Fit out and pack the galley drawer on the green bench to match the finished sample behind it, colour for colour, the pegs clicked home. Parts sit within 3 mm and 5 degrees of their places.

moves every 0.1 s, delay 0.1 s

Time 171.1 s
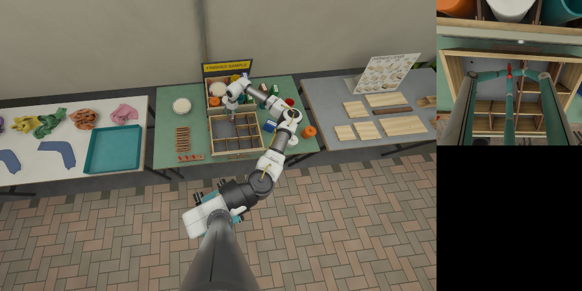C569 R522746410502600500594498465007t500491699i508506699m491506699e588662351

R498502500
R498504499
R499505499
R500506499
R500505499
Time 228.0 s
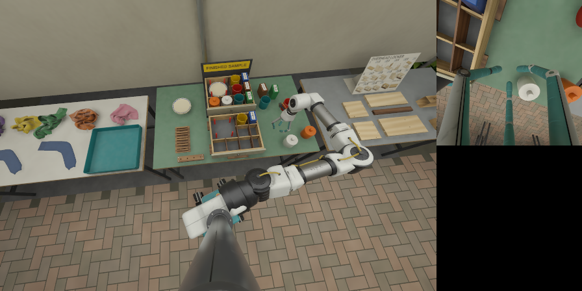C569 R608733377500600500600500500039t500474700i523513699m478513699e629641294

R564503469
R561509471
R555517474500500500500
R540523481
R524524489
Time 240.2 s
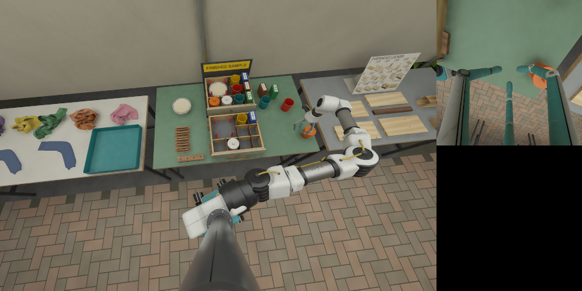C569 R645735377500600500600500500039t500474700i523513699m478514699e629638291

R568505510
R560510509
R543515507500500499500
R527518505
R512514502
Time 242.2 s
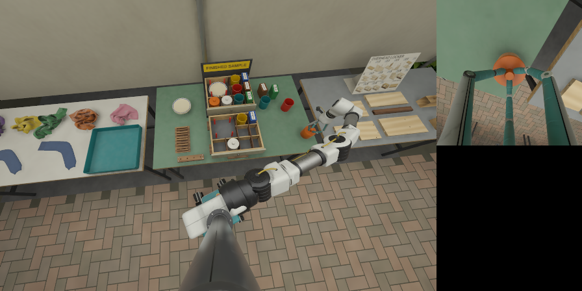C569 R675749382500600500600500500019t500485699i514509699m486508699e624651309

R498488498t500526489
R498480497m532481483
R498474497t500525490
R498469497
R498467498
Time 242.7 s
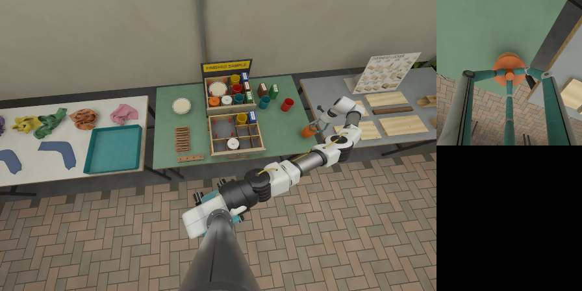C569 R674744382500600500600500500017t500486698i513509699m487508699e625649307

R498475498
R497485498
hold
hold
hold
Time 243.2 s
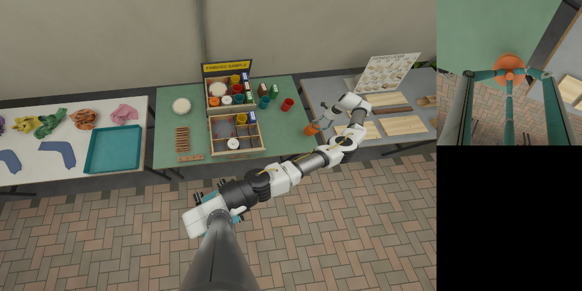C569 R674737382500600500600500500017t500486698i513509699m487508699e625647306

R498485498
R496471498
R488455496e502494494
R476448494
R460452492
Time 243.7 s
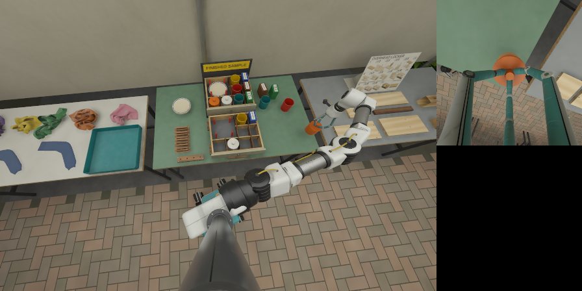C569 R672728382500600500600500500017t500486698i513509699m487508699e625645304

R446462490
R435476487
R429487485e505487472
R427494485t500524490i467479482
R427498485
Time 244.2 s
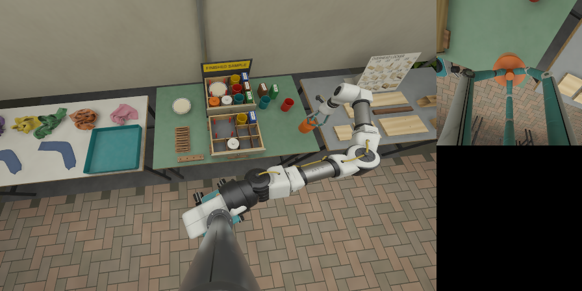C569 R650716378501600500600499500017t500486698i513509699m487508699e628636291

R427499486
R427499486500500501500
R427498485e500497496
R427498484e500500499
R428498486e500503504
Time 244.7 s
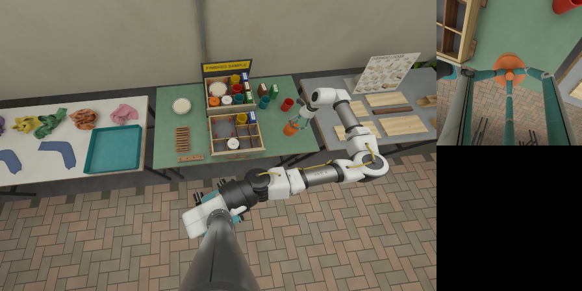C569 R621717373501600500600499500017t500486698i513509699m487508699e629632284

R428499487500500500500e499504510
R427498487e499505513
R426497487e498507518
R426496486e497510523
R426497486t500524491i468478482
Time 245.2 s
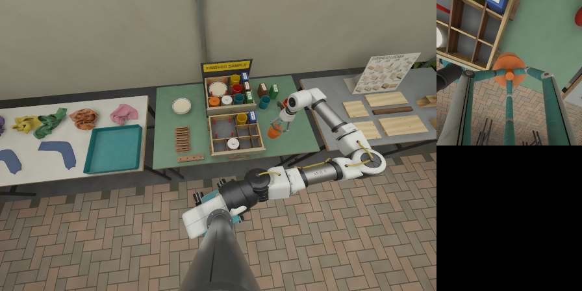C569 R593716368502600501600498500017t500486698i513509699m488508698e629633287

R427498486
R427499486
R427499485
R427499485
R428498486
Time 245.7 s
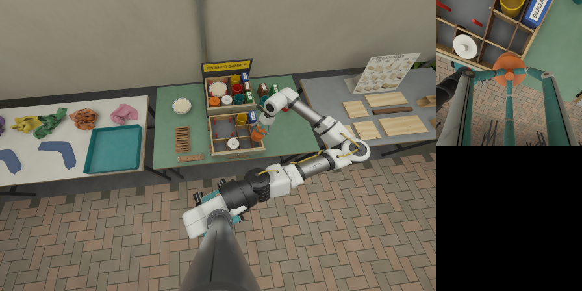C569 R563716363502600501600498500017t500486698i514508699m488508698e627640300

R428498487499500500500
R429498488
R429499487
R429499487e454539559
R427498485e447535558
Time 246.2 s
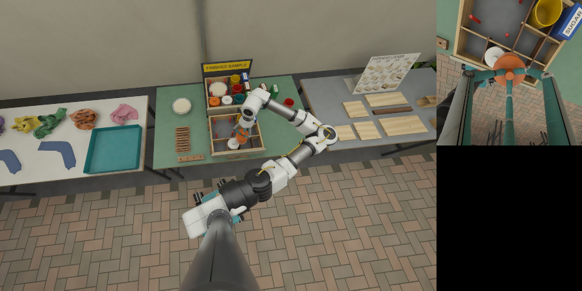C569 R535716359502600500600498500017t500486698i514508699m488508698e616656324

R427500485e441530555
R428504485e438520550
R435513486e446517539
R445522487501500500500i467477481e453510529
R462527490e472506516
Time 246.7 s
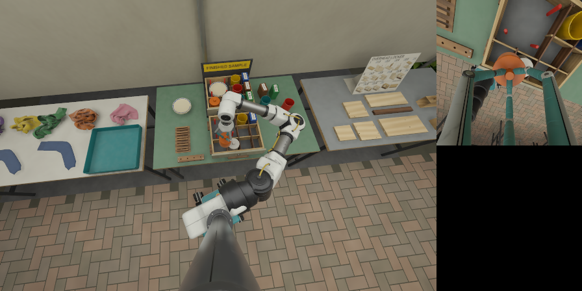C569 R505720353502600500600498500017t500485698i514508699m488508698e589669350

R478527494e488503506
R491518497500500500500
R498510498
hold
hold
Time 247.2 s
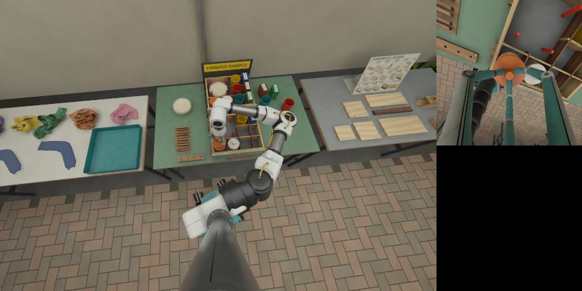C569 R500728352503600500600497500017t500485698i514508699m488508698e585670353

hold
hold
R500504498501500501500
R501512498502500501500
R501520497
R500525498
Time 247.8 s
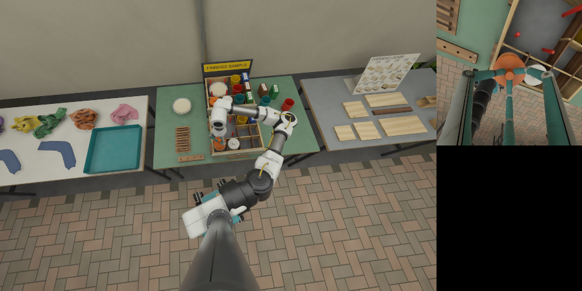C569 R501729353502600500600498500017t500485698i514508699m488508698e586671352

R499528498
R499528499
R499525498
R499520498
R499515498
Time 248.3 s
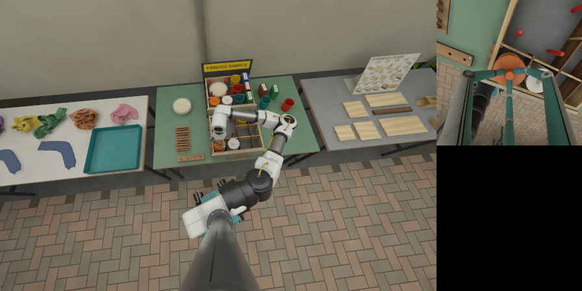C569 R500742352502600501600498500017t500485698i514508699m488508698e587675350

R500511499
R500507498
hold
hold
Rt501523492i468476481
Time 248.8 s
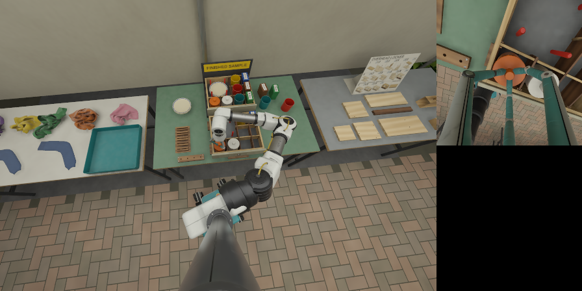C569 R500746352502600501600498500017t500485698i514508699m488508698e587676349

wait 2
R500499500
R501498501t501524491i467477481m530482484
R501499501
R500500500t501518494i475482487m523486489
R500501499t500506498i491494496m508495497
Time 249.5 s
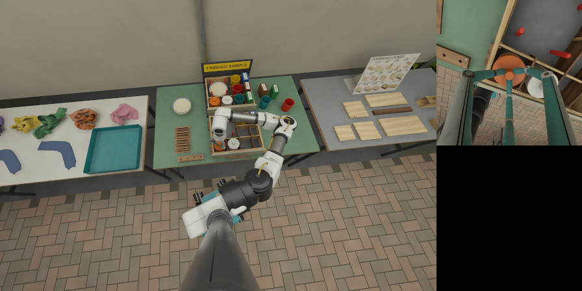C569 R501746353502600501600498500017t500485698i514507699m488507698e587676349

Rt500499500i501500500m499500500
Rt500499500i501500500m499501500
R500499499t500499500i501501500m499501500
R500497499t500498500i501501500m498501500
R500491498t500496500i503502500m497502500
R500480498
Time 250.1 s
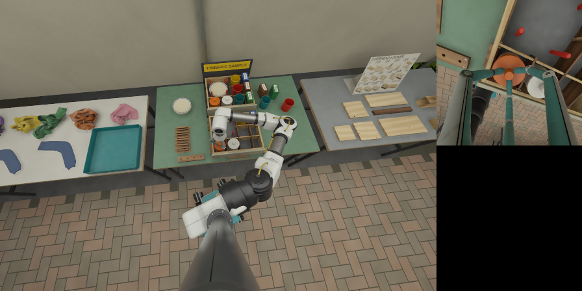C569 R501746353502600501600498500024t500481699i516509699m485509698e588676349

R499469498m497501500
R499460499t500499500i501501500m497501500
R499459500t500499501m498501501
R499469499i501501501m498501501
hold
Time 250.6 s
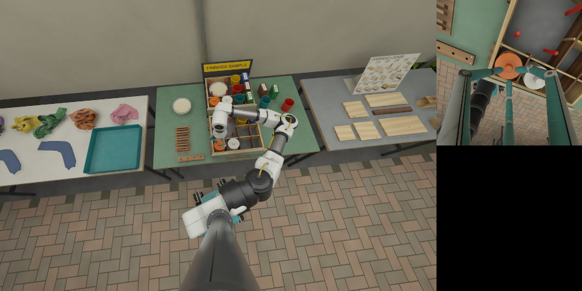C569 R501733353502600502600498499032t500477699i519511699m481511699e587673351

Rt500499500
hold
hold
hold
B504499503
B515496513
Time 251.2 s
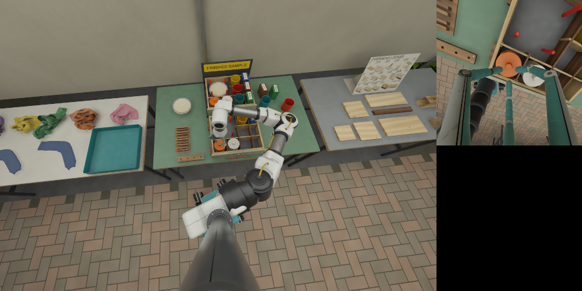C569 R501730353502600501600498500034t500476700i520512700m480511699e587671351

B530492527
B544488539
B553486546
B555486547
B552487546
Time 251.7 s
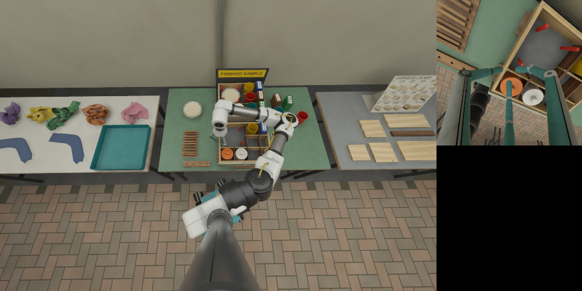C568 R502730355502600502600498500034t500476700i520512700m480511699e591672349

B542489537
B527493524
hold
hold
hold
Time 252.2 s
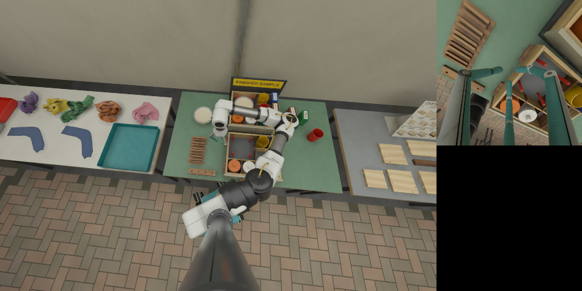C569 R501731354502600501600498499034t500476700i520512700m480511699e587672352

hold
hold
hold
hold
hold
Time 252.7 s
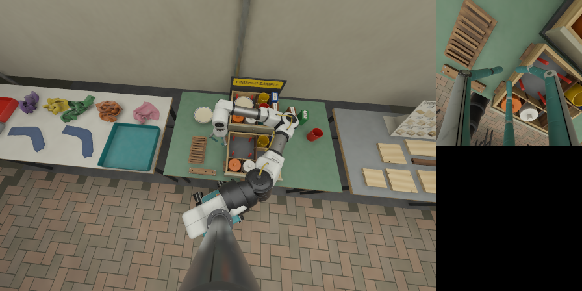C569 R502730355502600502600498500034t500476700i520512700m480511699e588671353

hold
hold
R494500511t500499500i501500500m499501500
R489500524t500494500i506503500m494504500
R481501540t500488500i511506500m490506500
R476502550500499500500t500485500i514508500m486508500
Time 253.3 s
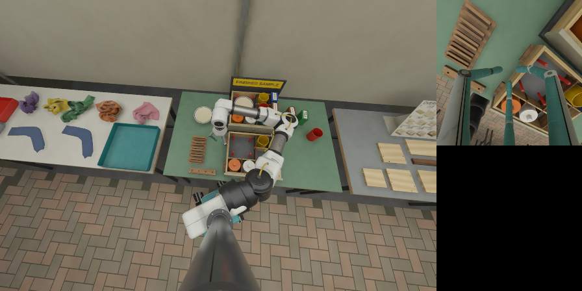C568 R501730358502600502600498499038t500474700i522512700m478513699e587672354

R473503558t500484500i514508500m485508500
R471503563500498501500t500484500i515509500m485509500
R470503566t500484500i515509500m485509500
R469503567t500484500i515509500m485509500
R469503566t500483500i515508500m485508500
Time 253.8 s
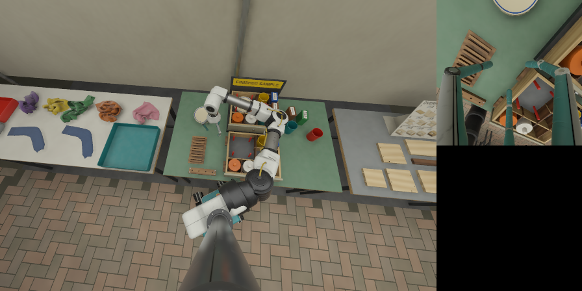C569 R491731380501600500600499501092t500447700i545526700m455526700e575673360

R469502566501499500500t500483500i515508500m486508500
R469502565t500484500i514508500m486508500
R470503565501499501500t500484499i514509499m486508499
R470508563501499501500t500484499i514509499m485508499
R472515561501499501500t500484500i514508500m486508500
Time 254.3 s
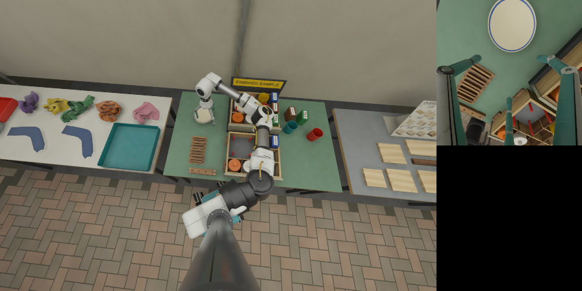C569 R479732406501600499600499502148t500419700i569540700m431540700e556671366

R475529555i509505500
R479541547501499500500
R486552534
R491555523502498501500
R496550512
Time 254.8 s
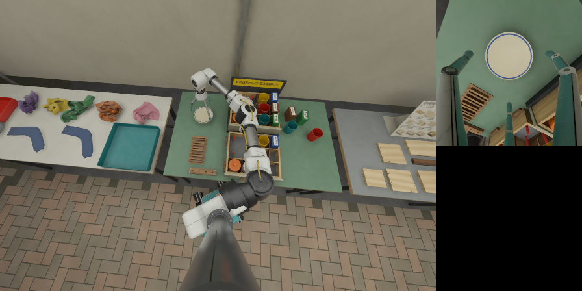C569 R470743427501600498600499503175t500403700i583548700m417548700e535671367

R498540506
R499524502
R500513500
R500504500
R501501499500500500500
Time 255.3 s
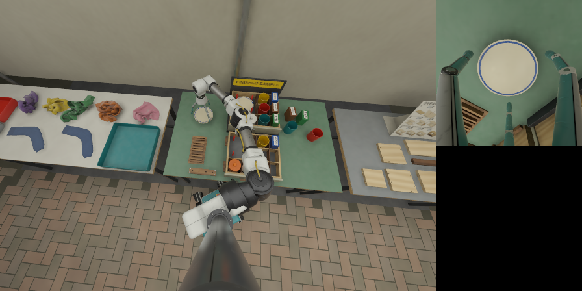C569 R469758430500600500600500505175t500403700i583548700m417548700e530677365

R501500500
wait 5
R501501501
R501502501
hold
hold
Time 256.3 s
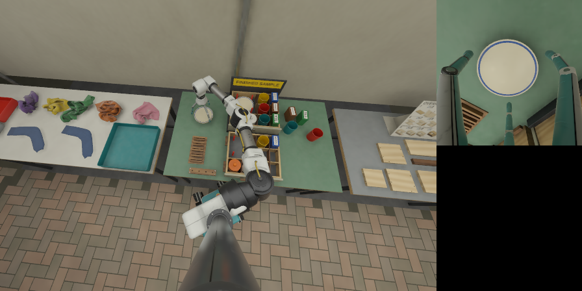C569 R469758431500600500600500505175t500403700i583548700m417548700e529677365

hold
R499508497
R498516495
R498522495
R499522497t500503500i498499500m502499500
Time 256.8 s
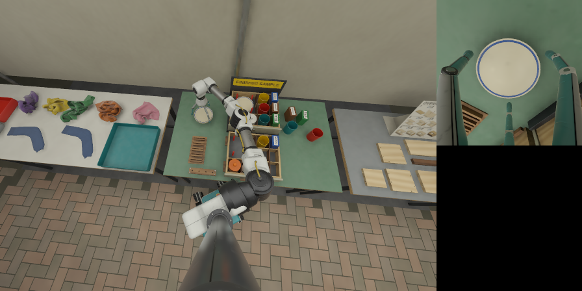C569 R469761430500600500600500505175t500403700i583548700m417548700e529678365

R499517499t500509500i493496500m507496500
R500511500t500511500i490494500m510495500
Rt500511500i491494500m509495500
Rt500502501i497498501m503499501
Rt500512502i484491503m516491503
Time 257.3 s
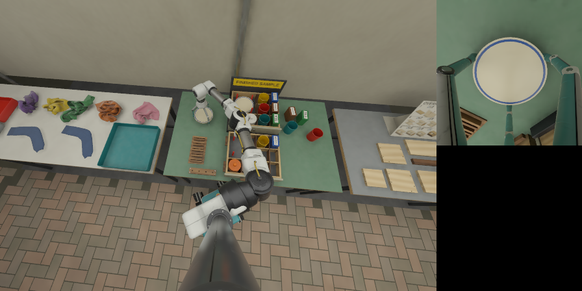C569 R468767429500600500600500505157t500416700i573542700m426543700e528681364

Rt500525503i467481504m533481504
Rt500534502i456475502m544475502
hold
R500495500t500530503i456475502m544475502
R500489500
R499481500
